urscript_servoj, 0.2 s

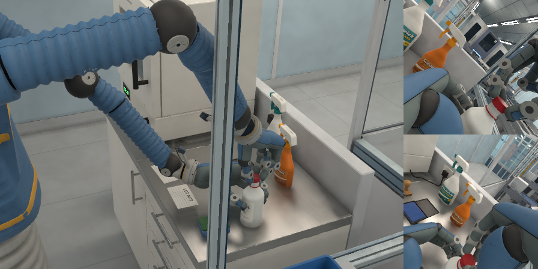R joints 106 9 22 78 49 8 -80, 830 -145 195, 0 0 -100, 94 35 0, 22, tips 27 51 197, 42 100 199, 11 97 198, -18 69 90. L joints 57 -5 37 26 -69 42 89, 834 -136 92, 21 -95 -21, -98 -22 0, 63, tips 26 -27 198, 37 -116 200, 7 -116 199, -22 -115 194. Torso joints 580. Camera 110 -1296 1143, 36 78 -51, 91 -41 2
servoj([1.8491, 0.1538, 0.3793, 1.3578, 0.8532, 0.1321, -1.4045]) # right
rq_move(219) # right
set_thumb([0.027, 0.051, 0.197]) # right
set_index([0.042, 0.100, 0.199]) # right
set_middle([0.011, 0.097, 0.198]) # right
set_ring([-0.018, 0.069, 0.090]) # right
servoj([0.9887, -0.0919, 0.6435, 0.4478, -1.2073, 0.7295, 1.5620]) # left
rq_move(150) # left
set_thumb([0.026, -0.027, 0.198]) # left
set_index([0.037, -0.116, 0.200]) # left
set_middle([0.007, -0.116, 0.199]) # left
set_ring([-0.022, -0.115, 0.194]) # left
set_torso([0.580])

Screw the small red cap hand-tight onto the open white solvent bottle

servoj([1.8381, 0.1571, 0.3856, 1.3511, 0.8457, 0.1360, -1.4047]) # right
rq_move(244) # right
set_thumb([0.029, 0.072, 0.191]) # right
set_index([0.040, 0.088, 0.195]) # right
set_middle([0.011, 0.090, 0.195]) # right
servoj([0.9895, -0.0916, 0.6435, 0.4486, -1.2072, 0.7297, 1.5625]) # left
rq_move(175) # left
set_thumb([0.027, -0.058, 0.192]) # left
set_index([0.037, -0.098, 0.196]) # left
set_middle([0.007, -0.107, 0.197]) # left
set_ring([-0.022, -0.110, 0.193]) # left
